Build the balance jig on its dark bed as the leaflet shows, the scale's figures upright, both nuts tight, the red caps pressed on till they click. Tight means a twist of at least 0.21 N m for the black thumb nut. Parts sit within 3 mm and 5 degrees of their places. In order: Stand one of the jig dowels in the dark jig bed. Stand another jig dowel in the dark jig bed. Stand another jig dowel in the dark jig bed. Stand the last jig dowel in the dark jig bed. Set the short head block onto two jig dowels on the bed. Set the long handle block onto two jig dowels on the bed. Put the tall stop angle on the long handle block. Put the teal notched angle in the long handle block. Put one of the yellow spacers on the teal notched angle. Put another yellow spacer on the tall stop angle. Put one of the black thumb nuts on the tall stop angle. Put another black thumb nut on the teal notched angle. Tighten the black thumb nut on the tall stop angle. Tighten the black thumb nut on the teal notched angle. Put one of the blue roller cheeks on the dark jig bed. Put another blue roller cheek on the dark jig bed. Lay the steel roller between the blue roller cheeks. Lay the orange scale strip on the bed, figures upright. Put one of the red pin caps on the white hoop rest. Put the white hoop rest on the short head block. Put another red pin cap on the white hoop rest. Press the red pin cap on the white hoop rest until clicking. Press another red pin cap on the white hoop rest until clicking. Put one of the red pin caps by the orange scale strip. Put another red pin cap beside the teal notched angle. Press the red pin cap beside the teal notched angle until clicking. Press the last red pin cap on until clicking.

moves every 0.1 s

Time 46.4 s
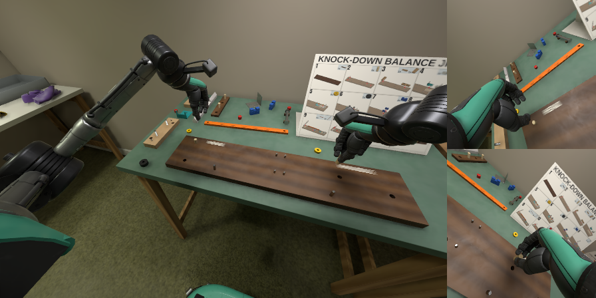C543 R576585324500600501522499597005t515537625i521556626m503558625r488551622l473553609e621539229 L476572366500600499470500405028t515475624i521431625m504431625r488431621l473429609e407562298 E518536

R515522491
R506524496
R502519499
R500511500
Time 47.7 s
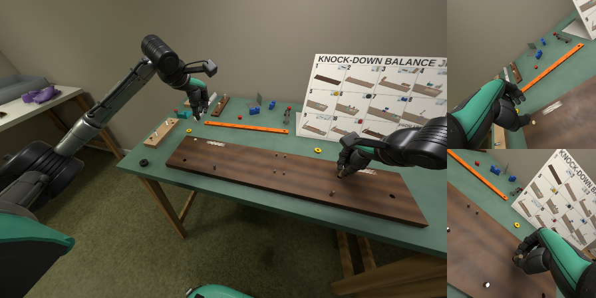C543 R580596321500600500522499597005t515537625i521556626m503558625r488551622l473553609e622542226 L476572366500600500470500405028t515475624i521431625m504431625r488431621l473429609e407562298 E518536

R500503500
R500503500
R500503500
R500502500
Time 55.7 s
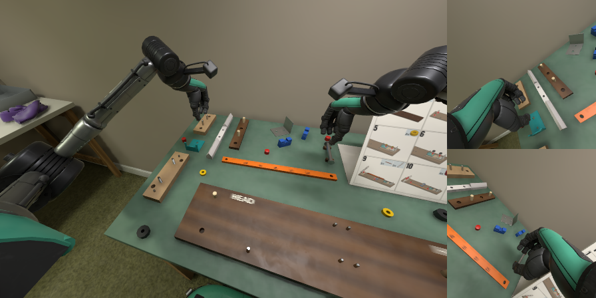C543 R569576336500600500505500600028t515525625i521569626m504569625r488570622l472571609e616536241 L476573366500600500470500405028t515475624i521431625m504431625r488431621l473429609e407562298 E518536

hold
hold
L508502505
L516505513500501500500
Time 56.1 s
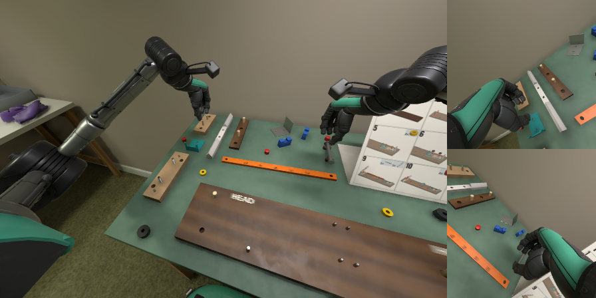C543 R569575336500600500505500600028t515525625i521569626m504569625r488570622l472571609e616536242 L479574368500600499470499405029t515475624i521431625m504431625r488431621l473429609e408562299 E518536

L525507519
L529508522500501500500
L532509524501501500500
L534509526501502500500i500501500l500501500
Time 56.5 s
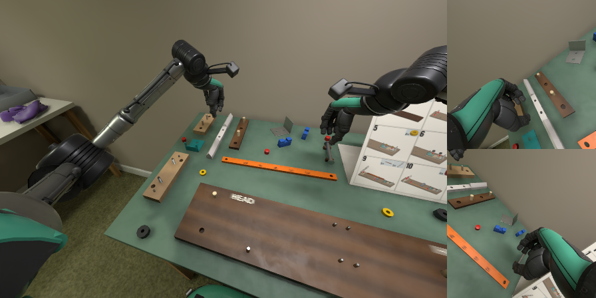C543 R569576336500600500505500600028t515525625i521569626m504569625r488570622l472571609e616536241 L491577377500600499468499405029t515475624i521431625m504431625r488431621l473429609e420563305 E518536

L535509526
L535509527501501500500
L534510527501501500500
L534510527501502500500t500499500
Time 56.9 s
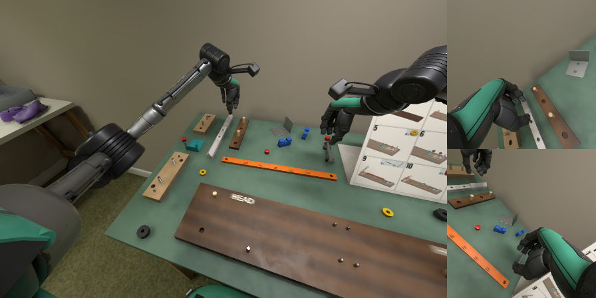C543 R569576336500600500505500600028t515525625i521569626m504569625r488570622l472571609e616536241 L505582389499600498466498406028t515475624i521432625m504431625r488431621l473429609e437561310 E518536

L533511527m500501500
L531514525502501499500
L522520522
L513524517
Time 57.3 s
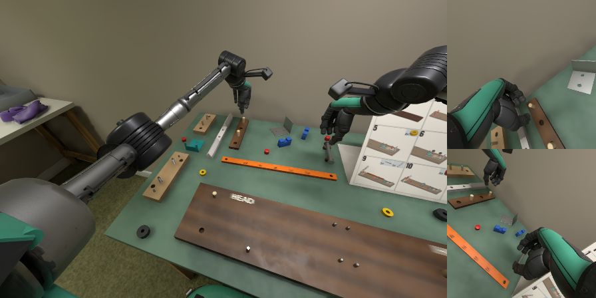C543 R569576336500600500505500600028t515525625i521569626m504569625r488570622l472571609e616536241 L516589399500600499465499407027t515474624i521432625m504432625r488431621l473429609e453556312 E518536

L506522513
L502517508
L501509504
hold
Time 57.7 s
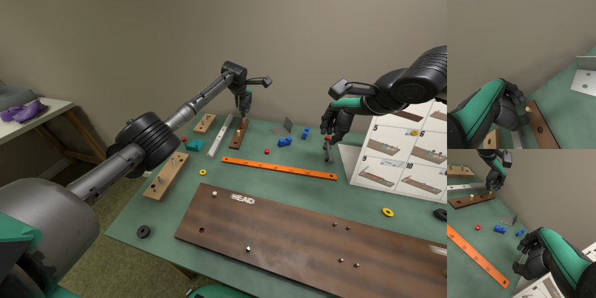C543 R569576336500600500505500600028t515525625i521569626m504569625r488570622l472571609e616536241 L517595402500600500465500406027t515474624i521432625m504432625r488431621l473429609e458555311 E518536

L500500500
hold
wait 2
L500502500
L500505501
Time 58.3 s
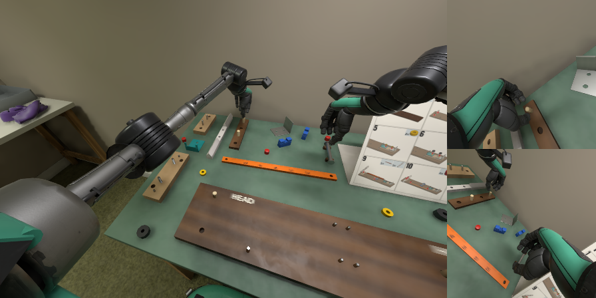C543 R569576336500600500505500600028t515525625i521569626m504569625r488570622l472571609e616536241 L517595402500600500465500406027t515474624i521432625m504432625r488431621l473429609e458556311 E518536

L500509500
L499510500
L499511500500501501500
L499510501
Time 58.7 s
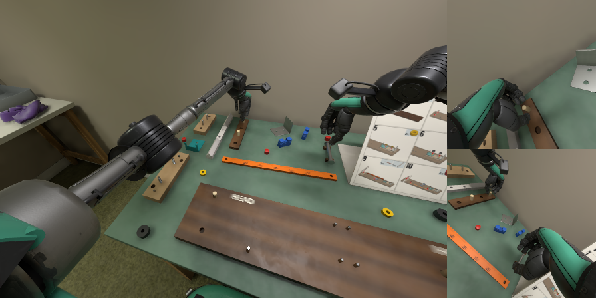C543 R569576336500600500505500600028t515525625i521569626m504569625r488570622l472571609e616536241 L517600402499600500464500407027t515474624i521432625m504432625r488431621l473429609e459557311 E518536

L500508500
L500505500
L500502500
hold
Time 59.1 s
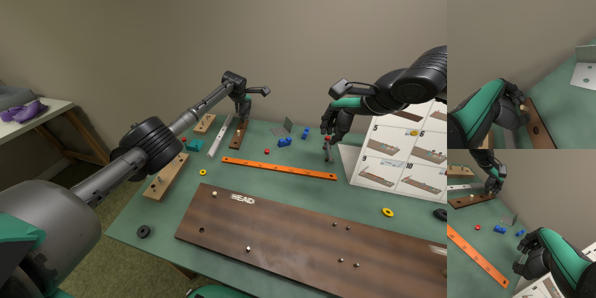C543 R569576336500600500505500600028t515525625i521569626m504569625r488570622l472571609e616536241 L517602402499600500464500407027t515474624i521432625m504432625r488431621l473429609e460557310 E518536

hold
Lt500494500i500506500m500505500r500505500l500506500
Lt500489500i500511500m500511500r500510500l500511500
Lt500496499i500502499m500501500r500506500l500506500
Lt501491497i500504498m500502499r500507500l500506500
